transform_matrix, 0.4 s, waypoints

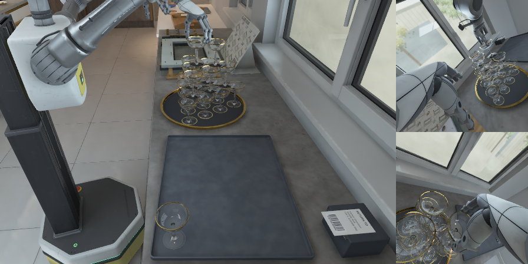R 614 -21 364, -1 0 -100, 64 -77 0, 81, tips 11 7 134, 24 104 137, 7 103 135, -11 101 131. L 517 348 384, 23 -21 -95, -71 63 -31, 104, tips 9 10 133, 25 -112 135, 6 -113 135, -11 -113 131. Base. Camera 250 -1123 704, 26 77 -58, 95 -32 0
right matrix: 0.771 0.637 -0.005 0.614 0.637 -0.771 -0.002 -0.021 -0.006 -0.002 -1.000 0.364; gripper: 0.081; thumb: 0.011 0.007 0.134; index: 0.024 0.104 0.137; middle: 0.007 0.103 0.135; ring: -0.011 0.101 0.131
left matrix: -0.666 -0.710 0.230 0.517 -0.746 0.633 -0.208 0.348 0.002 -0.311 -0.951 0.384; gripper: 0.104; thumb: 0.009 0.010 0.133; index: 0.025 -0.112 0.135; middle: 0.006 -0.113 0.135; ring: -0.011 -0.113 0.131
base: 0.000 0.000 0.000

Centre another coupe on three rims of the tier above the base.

right matrix: 0.771 0.637 -0.002 0.621 0.637 -0.771 0.000 -0.013 -0.002 -0.001 -1.000 0.357; gripper: 0.066; thumb: 0.007 0.017 0.133; index: 0.025 0.104 0.137; middle: 0.007 0.095 0.135
left matrix: -0.664 -0.712 0.230 0.517 -0.748 0.632 -0.205 0.348 0.001 -0.308 -0.951 0.384; middle: 0.007 -0.113 0.135
